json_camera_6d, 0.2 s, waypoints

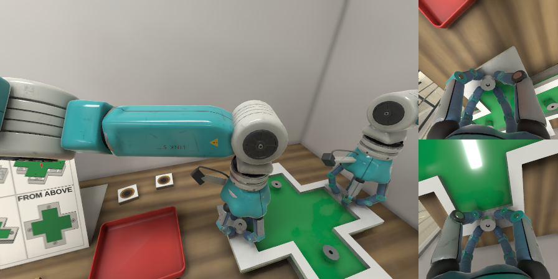R 331 132 415, -1 85 52, 70 -37 61, 31, tips 0 -22 123, 22 0 123, 0 22 123, -22 0 123. L 63 170 349, 0 85 53, -47 -46 75, 29, tips 0 22 122, 21 0 122, 0 -21 122, -22 0 122. Base. Head 22 31. Camera 398, 0 -85 -52
{"right": {"position": [0.331, 0.132, 0.415], "rotation": [-0.710, -0.371, 0.598, 0.704, -0.367, 0.608], "gripper": 0.031, "thumb": [0.000, -0.022, 0.123], "index": [0.022, 0.000, 0.123], "middle": [0.000, 0.022, 0.123], "ring": [-0.022, 0.000, 0.123]}, "left": {"position": [0.063, 0.170, 0.349], "rotation": [-0.884, 0.246, -0.397, -0.467, -0.465, 0.752], "gripper": 0.029, "thumb": [0.000, 0.022, 0.122], "index": [0.021, 0.000, 0.122], "middle": [0.000, -0.021, 0.122], "ring": [-0.022, 0.000, 0.122]}, "base": [0.000, 0.000, 0.000], "head": [0.376, 0.548]}

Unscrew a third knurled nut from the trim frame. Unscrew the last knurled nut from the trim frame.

{"right": {"position": [0.332, 0.132, 0.414], "rotation": [-0.297, -0.502, 0.813, 0.955, -0.151, 0.256], "gripper": 0.036, "thumb": [0.000, -0.025, 0.123], "index": [0.025, 0.000, 0.123], "middle": [0.000, 0.024, 0.123], "ring": [-0.025, 0.000, 0.123]}, "left": {"position": [0.062, 0.170, 0.348], "rotation": [-1.000, 0.000, 0.004, 0.003, -0.524, 0.851], "gripper": 0.032, "thumb": [0.000, 0.023, 0.122], "index": [0.024, 0.000, 0.122], "middle": [0.000, -0.023, 0.122], "ring": [-0.024, 0.000, 0.122]}, "base": [0.000, 0.000, 0.000], "head": [0.376, 0.548]}
